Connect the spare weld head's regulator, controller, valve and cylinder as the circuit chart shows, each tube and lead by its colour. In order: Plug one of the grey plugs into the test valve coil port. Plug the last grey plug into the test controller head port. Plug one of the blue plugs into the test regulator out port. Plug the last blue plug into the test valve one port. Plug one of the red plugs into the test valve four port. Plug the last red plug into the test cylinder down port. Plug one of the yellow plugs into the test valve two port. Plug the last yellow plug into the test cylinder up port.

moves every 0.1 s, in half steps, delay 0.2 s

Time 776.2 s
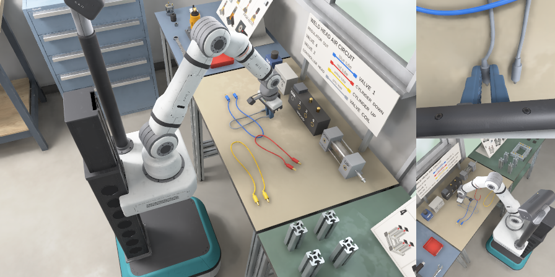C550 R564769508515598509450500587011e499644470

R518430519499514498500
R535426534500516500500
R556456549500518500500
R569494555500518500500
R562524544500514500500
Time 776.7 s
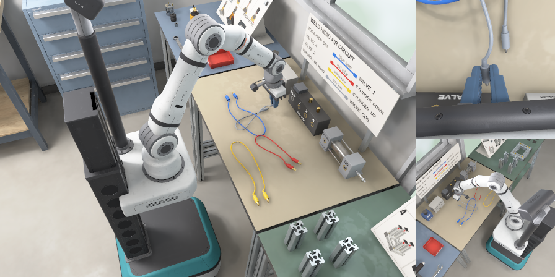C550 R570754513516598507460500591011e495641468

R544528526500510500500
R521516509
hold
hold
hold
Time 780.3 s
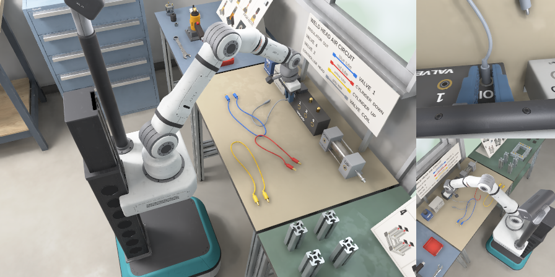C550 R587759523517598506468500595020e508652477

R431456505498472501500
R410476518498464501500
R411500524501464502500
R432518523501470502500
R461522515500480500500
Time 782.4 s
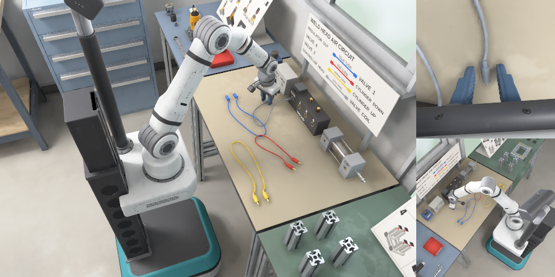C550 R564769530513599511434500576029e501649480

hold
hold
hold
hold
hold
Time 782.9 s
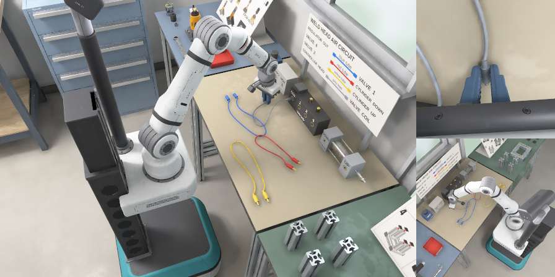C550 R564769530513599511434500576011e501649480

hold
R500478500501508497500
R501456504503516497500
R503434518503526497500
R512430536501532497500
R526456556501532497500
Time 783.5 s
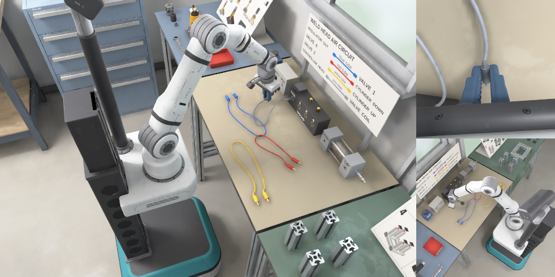C550 R564763531515598511441500580011e498647479

R538492565503532497500
R539520551502528495500
R531526529502520495500
R517516511501510497500
hold
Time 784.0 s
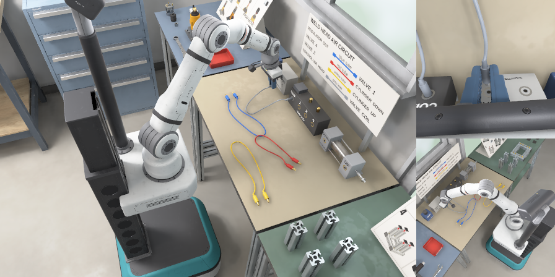C550 R572758544521598507465500594011e499651485

hold
hold
hold
R510500505
R520500507
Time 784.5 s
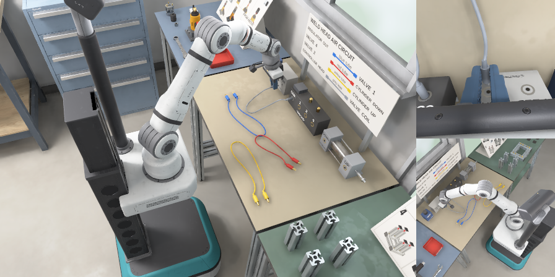C550 R573759545522597507468500595011e501653487

R523502508
R518500508
R513498506
R512498504
R515498505
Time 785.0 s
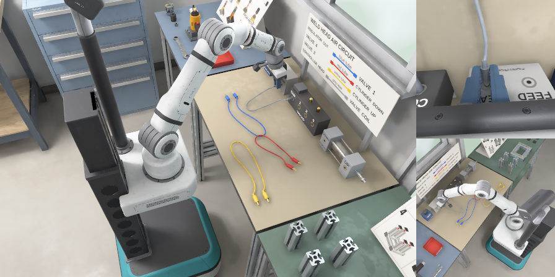C550 R577759546521597507468500595011e504655488

R520498507
R520498507
R517498504503500497500
R504498500
R497498499
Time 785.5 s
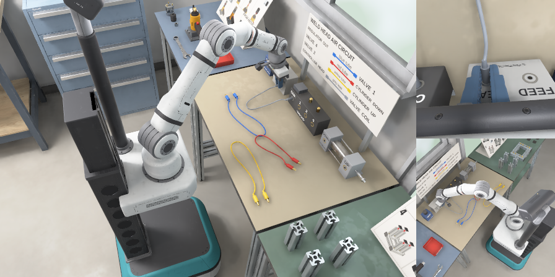C550 R579759547520598506468500595011e506657489

hold
hold
R497498499500500500510
R497498499500500500507
hold
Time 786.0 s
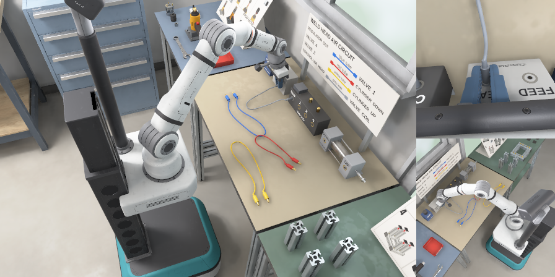C550 R579759547522597508467500595011e505656489

hold
R498496501500500500510
R496478500
R490460497500498500500
R476456494500486500500
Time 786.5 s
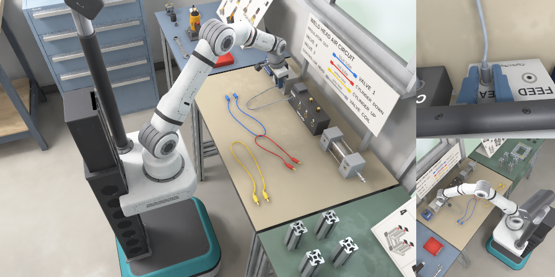C550 R579759547522597508467500595018e505656488

R458462491498470501500
R440470489498450501500
R429476489499434503500
R423482489499426503500
R421490490499424503500
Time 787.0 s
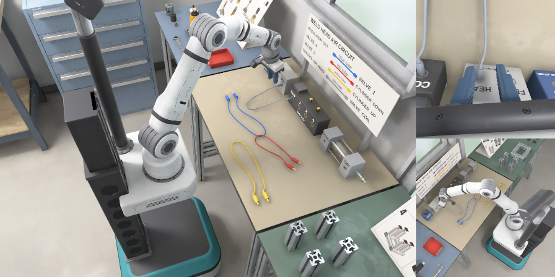C550 R568749545519597513443500582028e497648483

R419494491498424501500
R421498490496424501500
R420502488496422501500
R420506488498422501500
R420510488498424501500
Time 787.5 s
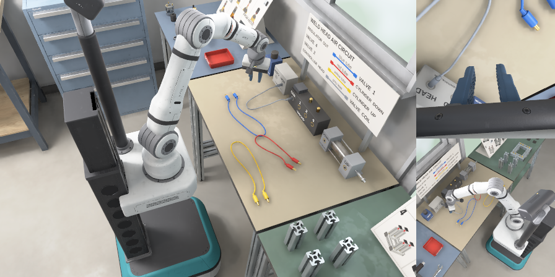C550 R547747543506598519404500527028e487640476

R424516491498426501500
R443520492498438501500
R465520494498454501500
R484512498498476501500
R496504500500492500500
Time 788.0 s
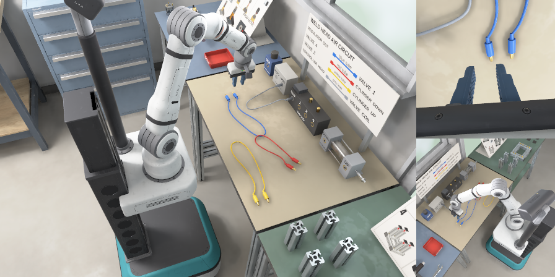C550 R529751540494598518407500464028e482637474

hold
hold
R501534502500502500500
R501566502498504501500
R501576502
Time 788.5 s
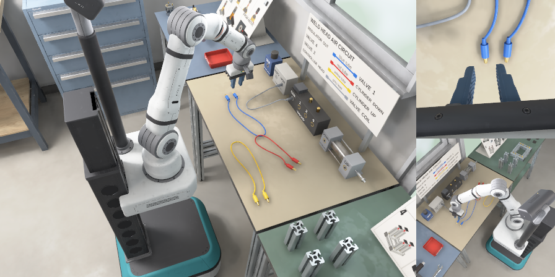C550 R528752540493598517409500458028e482638475

R501562502500502500500
R500542500
R500522500
R500508500
hold
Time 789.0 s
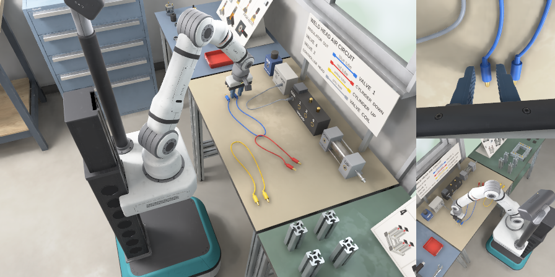C550 R528768540492598516409500460028e488643482

hold
R499500498500500500472
hold
hold
hold
hold
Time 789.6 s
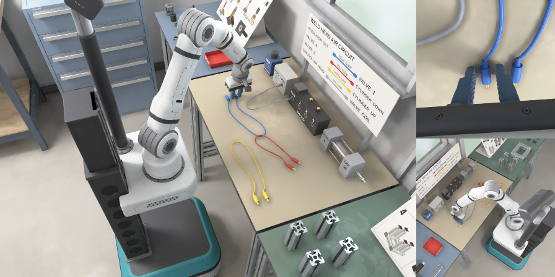C550 R528769540492598516409500460022e489643482

hold
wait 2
R503478503500518500500
R506456510500538500500
R515436526499554498500
R526432545500566500500
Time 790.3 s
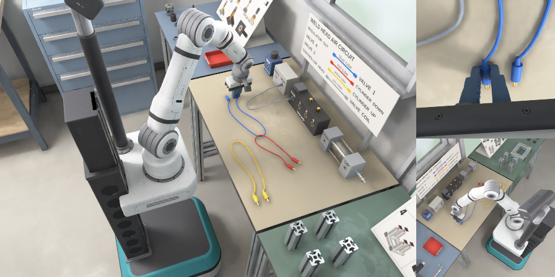C550 R529767540493598517407500464013e488643482

R539440566500572500500
R545456577500574500500
R549474582500574500500
R552486583500574500500
R556500583500574500500
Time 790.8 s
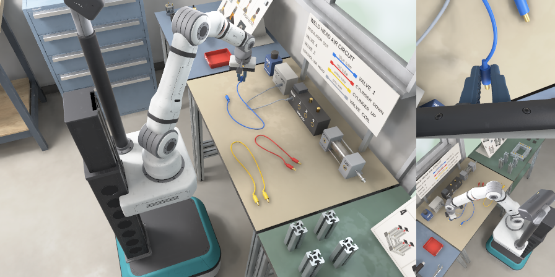C550 R536752553504598517402500522013e485642483

R557512581502574499500
R561524573502576499500
R560532565502572499500
R548536546502560499500
R534530525502544499500
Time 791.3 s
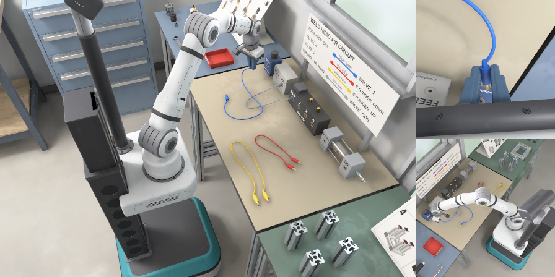C550 R551753575514599510438500579013e493656499

R518516508502524499500
hold
R500500500
hold
hold
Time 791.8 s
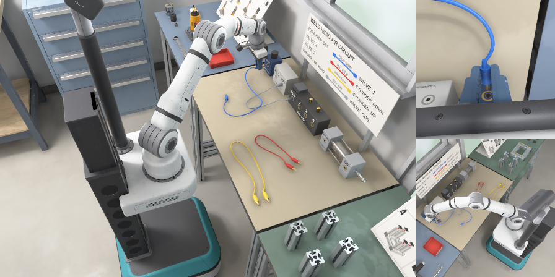C550 R559759581517598506468500595013e499667507

hold
R510500503
R522500506498502501500
R524500508
R520500507
R517498506
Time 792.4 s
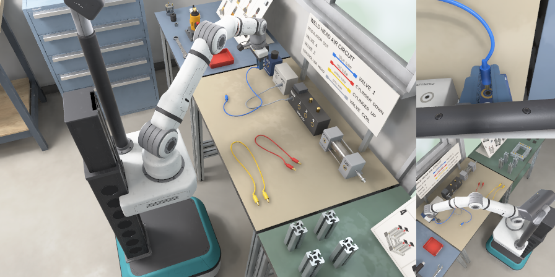C550 R561759582516599505468500595013e500669508

R519500505
R522498506
R520498507501500497500
R520498507
hold
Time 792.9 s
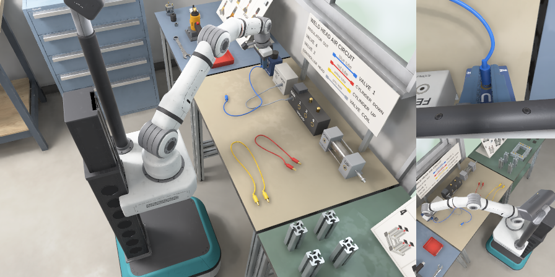C550 R565759583515599504468501595013e503673510

R504498500
R499498498
R497498499
hold
hold
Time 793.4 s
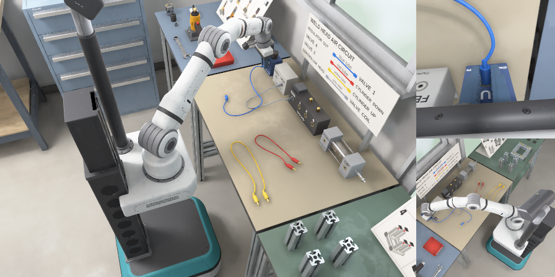C550 R566759584516599505468500595013e503673510

R497498499500500500510
R497498499500500500507
hold
hold
hold
hold
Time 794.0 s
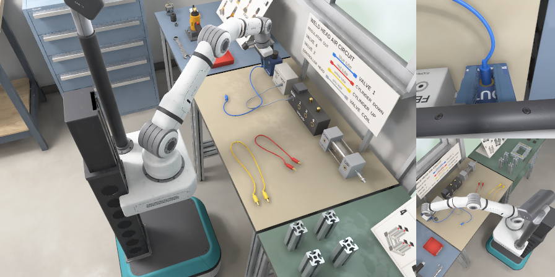C550 R566759584517598505468500595020e503673509

R497488499500500500508
R495468498
R480454486500492500500
R455452466500478500500
R431458445500460500500
R418468427500442500500
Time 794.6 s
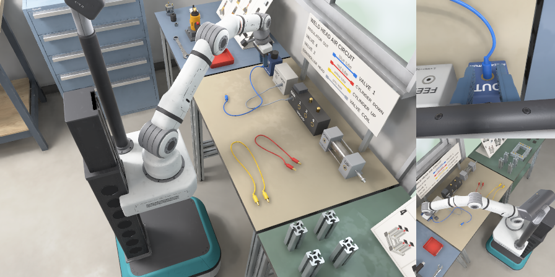C550 R563753582517598506464500593028e501669507

R412482418500432500500
R412490412498428501500
R411496410498428501500
R413502410499428503500
R415508409499430503500
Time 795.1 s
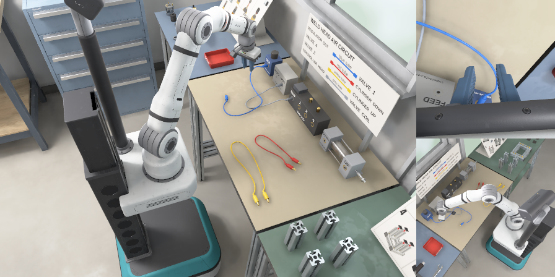C550 R541747562511598514420501560028e487646489

R415512409498430501500
R426518422500436500500
R447522441500448500500
R472520466498468501500
R489510487498486501500
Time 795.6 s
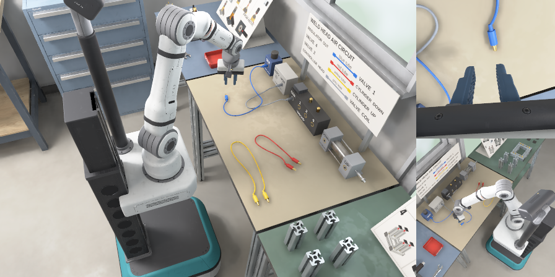C550 R520749539501598518400501503028e475634471

hold
hold
R500534500
R499566503499502503500
R499576503
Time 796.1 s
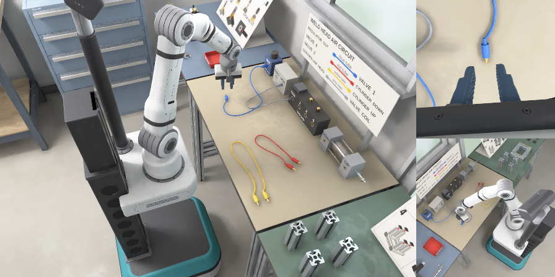C550 R518752536499598518400501493028e473634470

R501564502500502500500
R499542498
R500522500
R500508500
hold
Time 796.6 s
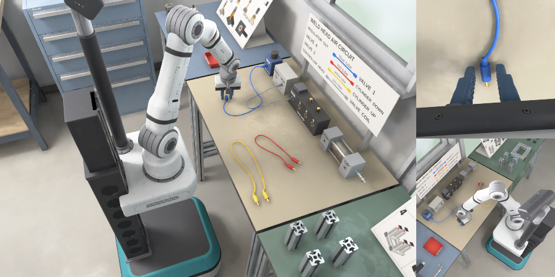C550 R517768537499599517400500494028e480638478

hold
R500500500500500500472
hold
hold
hold
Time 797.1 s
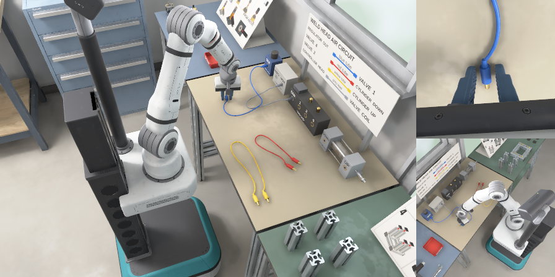C550 R517768537499598517400500494021e481639479

hold
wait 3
R507472495500514500500
R517446489500528500500
R547428473500542500500
R578426457500554500500
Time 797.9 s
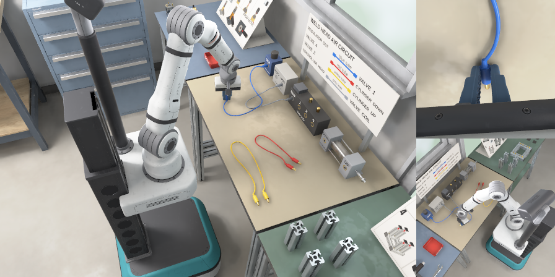C550 R518767536499598517400500498013e480638478

R601440445500558500500
R611460437498558501500
R618478439497558499500
R621490437497558499500
R622502439497558499500
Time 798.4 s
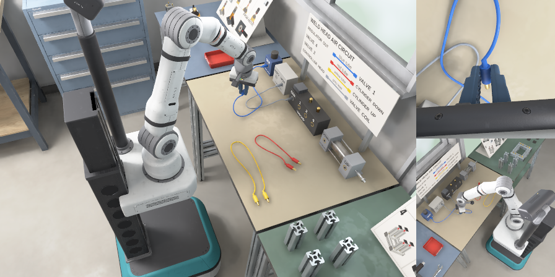C550 R538750525507598516410499543013e480634467

R624512443499558498500
R622526450499558498500
R617536458500556500500
R591542475500546500500
R561540491499534498500
